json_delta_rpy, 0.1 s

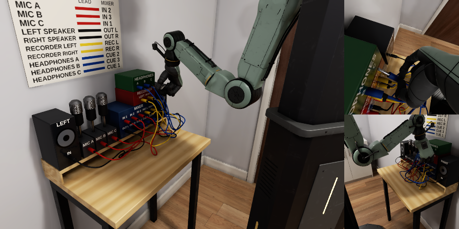R 485 257 220, -2 55 -83, 45 -74 -50, 0, tips 22 46 129, 28 63 131, 8 54 77, -14 52 68. Base. Camera -464 469 539, 88 -25 -39, -27 -96 2

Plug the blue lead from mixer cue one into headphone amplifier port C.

{"arm": {"position": {"x": 1.1, "y": 2.1, "z": 0.4}}}
